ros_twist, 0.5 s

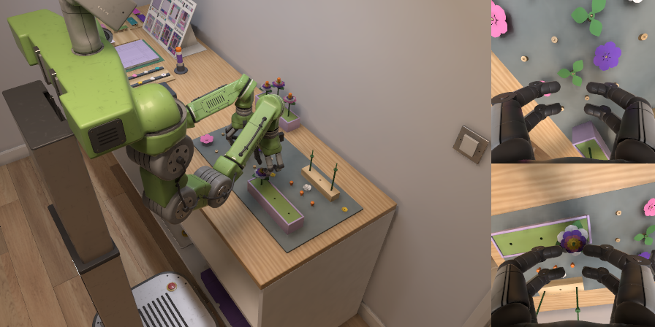R 501 -66 139, 0 0 -100, 18 98 0, 26, tips 18 -21 131, 18 21 130, -18 21 130, -18 -20 130. L 539 131 87, 0 0 -100, 85 -52 0, 34, tips 18 25 130, 18 -25 130, -18 -25 130, -18 25 131. Base. Camera -178 -898 1180, 42 59 -69, 82 -57 0

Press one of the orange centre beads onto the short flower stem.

right_twist: {linear: {x: 0.040, y: -0.073, z: 0.000}, angular: {x: 0.00, y: 0.00, z: -0.68}}
right_gripper: {position: 0.026}
right_thumb: {thumb_x: 0.000, thumb_y: 0.000, thumb_z: 0.000}
right_index: {index_x: 0.000, index_y: 0.000, index_z: 0.000}
right_middle: {middle_x: 0.000, middle_y: 0.000, middle_z: 0.000}
right_ring: {ring_x: 0.000, ring_y: 0.000, ring_z: 0.000}
left_twist: {linear: {x: 0.000, y: 0.000, z: 0.000}, angular: {x: 0.00, y: 0.00, z: 0.00}}
left_gripper: {position: 0.034}
left_thumb: {thumb_x: 0.000, thumb_y: 0.000, thumb_z: 0.000}
left_index: {index_x: 0.000, index_y: 0.000, index_z: 0.000}
left_middle: {middle_x: 0.000, middle_y: 0.000, middle_z: 0.000}
left_ring: {ring_x: 0.000, ring_y: 0.000, ring_z: 0.000}
cmd_vel: {linear: {x: 0.000, y: 0.000}, angular: {z: 0.000}}
